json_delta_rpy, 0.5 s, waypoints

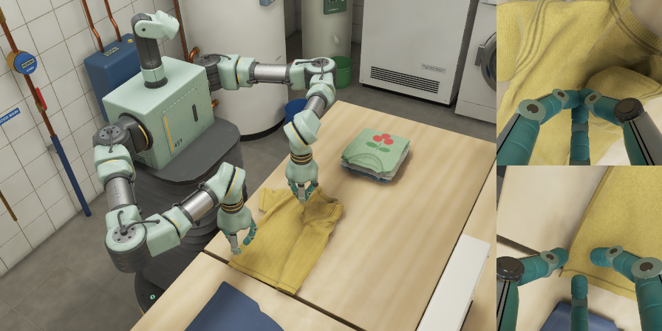R 404 -179 850, 0 0 -100, 100 -5 0, 26, tips 0 -21 147, 18 11 147, -18 11 147. L 478 48 866, 0 0 -100, 57 82 0, 0, tips 0 7 148, 4 -4 146, -8 -3 148. Base. Camera 1004 -841 1900, -47 59 -65, 82 56 -9

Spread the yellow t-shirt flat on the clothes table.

{"right": {"position": {"x": 44.2, "y": 50.8, "z": 33.9}, "rotation": {"roll": -0.1, "pitch": -0.5, "yaw": -6.7}, "thumb": {"thumb_x": 0.0, "thumb_y": -0.1, "thumb_z": 0.0}, "index": {"index_x": -0.1, "index_y": -0.4, "index_z": 0.2}, "middle": {"middle_x": 0.0, "middle_y": 0.2, "middle_z": -0.1}}, "left": {"position": {"x": -76.3, "y": -3.1, "z": 1.5}, "rotation": {"roll": -0.1, "pitch": 0.0, "yaw": 17.7}, "grip": 0.19, "thumb": {"thumb_x": 0.0, "thumb_y": 14.8, "thumb_z": -0.7}, "index": {"index_x": 14.6, "index_y": -6.5, "index_z": 0.0}, "middle": {"middle_x": -10.9, "middle_y": -7.2, "middle_z": -1.6}}}
